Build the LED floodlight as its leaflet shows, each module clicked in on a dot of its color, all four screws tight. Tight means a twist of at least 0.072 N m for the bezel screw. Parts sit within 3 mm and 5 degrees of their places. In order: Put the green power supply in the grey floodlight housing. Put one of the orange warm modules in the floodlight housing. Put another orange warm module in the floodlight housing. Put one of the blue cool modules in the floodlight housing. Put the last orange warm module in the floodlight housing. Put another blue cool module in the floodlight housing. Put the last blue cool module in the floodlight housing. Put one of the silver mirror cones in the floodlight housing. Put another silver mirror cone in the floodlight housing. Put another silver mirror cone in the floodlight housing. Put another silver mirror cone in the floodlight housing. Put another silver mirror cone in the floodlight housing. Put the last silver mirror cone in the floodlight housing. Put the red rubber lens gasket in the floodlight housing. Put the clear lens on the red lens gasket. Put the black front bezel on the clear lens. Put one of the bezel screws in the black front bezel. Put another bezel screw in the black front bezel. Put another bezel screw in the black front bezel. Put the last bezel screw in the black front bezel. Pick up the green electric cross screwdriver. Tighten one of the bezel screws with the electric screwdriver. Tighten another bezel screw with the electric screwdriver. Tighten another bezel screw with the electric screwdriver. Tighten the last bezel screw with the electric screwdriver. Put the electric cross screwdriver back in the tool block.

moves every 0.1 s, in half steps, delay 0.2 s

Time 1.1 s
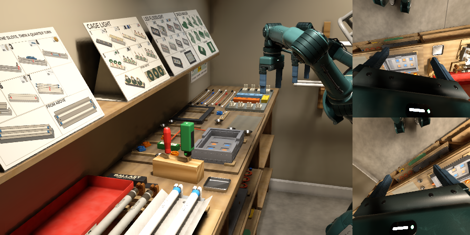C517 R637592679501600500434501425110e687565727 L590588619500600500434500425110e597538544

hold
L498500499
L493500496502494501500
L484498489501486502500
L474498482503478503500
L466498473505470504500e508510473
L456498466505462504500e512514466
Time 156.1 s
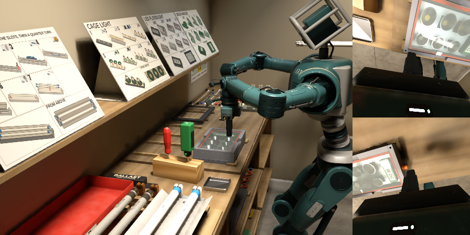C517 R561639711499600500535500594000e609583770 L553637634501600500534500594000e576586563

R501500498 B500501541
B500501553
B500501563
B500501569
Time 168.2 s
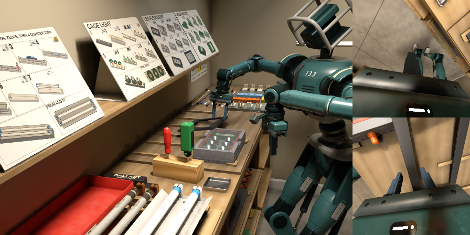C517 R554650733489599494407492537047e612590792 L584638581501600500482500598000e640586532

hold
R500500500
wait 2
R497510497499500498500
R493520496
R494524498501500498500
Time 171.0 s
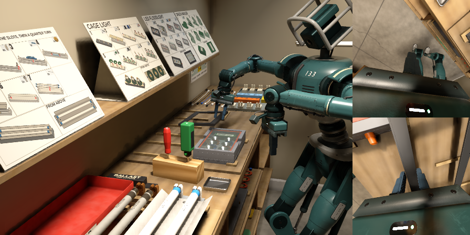C517 R554649732483598502408483535029e610590791 L584638581501600500482500598000e640586532

hold
hold
hold
hold
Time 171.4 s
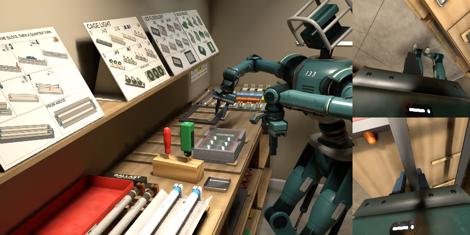C517 R554646732477597509409476533029e608590790 L584638581501600500482500598000e640586532

R503500488
R505500474
R507498456e462492480 Le502500501
R507498442
R508498429
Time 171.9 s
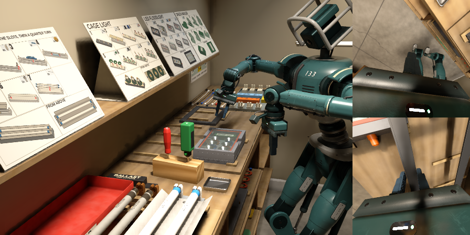C517 R555646729477597509409476533029e606590789 L584638581501600500482500598000e640586532

R511500422500498500500
R512500418
R512500418e433492443
R511500420e437492438
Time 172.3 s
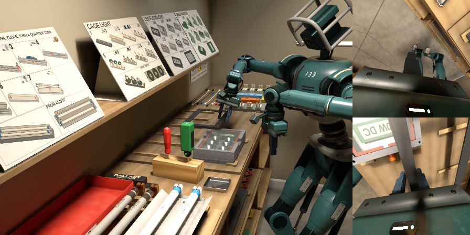C517 R557646715478597509409476533029e593589781 L584638581501600500482500598000e640586532

R511500420e439496430
R511500420e444498427
R510500417e448498422
R510500417e453498417
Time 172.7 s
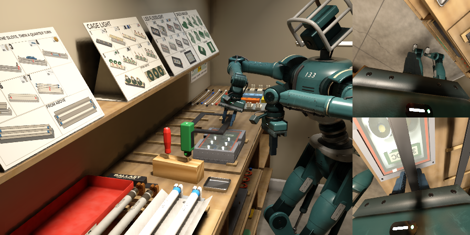C517 R560647697478597509409476533029e579587767 L584638581501600500482500598000e640586532

R512500418
R513500420
R511498420
R511500428
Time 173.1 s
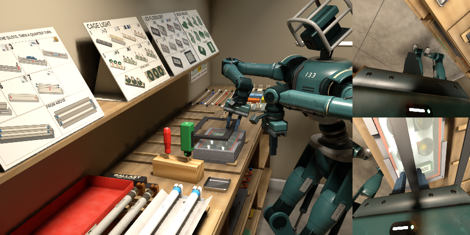C517 R562647679478597509409476533029e569587749 L584638581501600500482500598000e640587532

R508502438
R506508458
R502512478
R500510492500500500500
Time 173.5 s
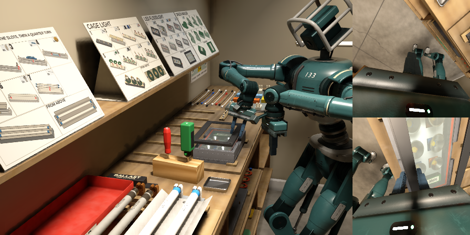C517 R565648663478597509409476533029e564588732 L584638581501600500482500598000e640587532

hold
hold
hold
hold
